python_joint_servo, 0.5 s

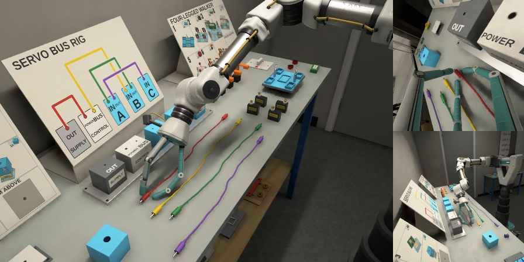R joints 99 13 -119 91 128 -16 141, 599 224 15, 6 76 -64, -4 -64 -77, 28, tips 0 -22 200, 18 7 199, -19 7 199. Torso joints 331. Base. Camera 214 674 610, 39 -72 -57, -88 -47 -1
arm.servo_j([1.728, 0.234, -2.071, 1.594, 2.230, -0.273, 2.469])
arm.gripper.move(0.028)
arm.move_thumb(0.000, -0.022, 0.200)
arm.move_index(0.018, 0.007, 0.199)
arm.move_middle(-0.019, 0.007, 0.199)
torso.move(0.331)
base.move(0.000, 0.000, 0.000)

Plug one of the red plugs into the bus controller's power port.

arm.servo_j([1.716, 0.234, -2.064, 1.584, 2.231, -0.286, 2.464])
arm.gripper.move(0.029)
arm.move_thumb(0.000, -0.029, 0.200)
arm.move_index(0.008, 0.007, 0.196)
arm.move_middle(-0.008, 0.007, 0.196)
